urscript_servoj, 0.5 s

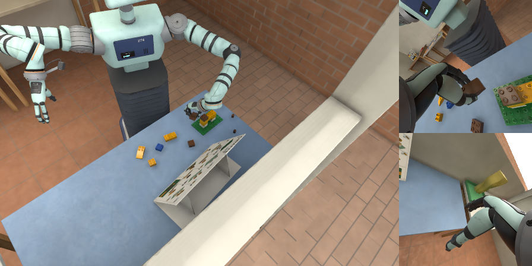R joints 148 106 -114 118 -123 98 -152, 449 -380 404, 0 0 -100, 94 -34 0, 81, tips 13 -10 103, 18 89 104, 3 89 105. L joints 72 61 -67 93 151 -101 -63, 442 188 128, 1 0 -100, 73 68 0, 26, tips 13 -18 104, 18 -56 105, 4 -57 105. Torso joints 220. Camera 1169 -124 1156, -50 24 -83, 36 93 6
servoj([2.5871, 1.8440, -1.9963, 2.0519, -2.1480, 1.7048, -2.6576]) # right
rq_move(0) # right
set_thumb([0.013, -0.010, 0.103]) # right
set_index([0.018, 0.089, 0.104]) # right
set_middle([0.003, 0.089, 0.105]) # right
servoj([1.2618, 1.0578, -1.1613, 1.6162, 2.6438, -1.7653, -1.1019]) # left
rq_move(171) # left
set_thumb([0.013, -0.018, 0.104]) # left
set_index([0.018, -0.056, 0.105]) # left
set_middle([0.004, -0.057, 0.105]) # left
set_torso([0.220])

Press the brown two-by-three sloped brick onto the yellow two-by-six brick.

servoj([2.5867, 1.8428, -1.9966, 2.0512, -2.1481, 1.7044, -2.6572]) # right
servoj([1.2125, 1.1800, -1.1774, 1.5889, 2.7631, -2.0692, -1.3513]) # left
rq_move(218) # left
set_thumb([0.015, -0.034, 0.100]) # left
set_index([0.017, -0.045, 0.102]) # left
set_middle([0.004, -0.052, 0.103]) # left
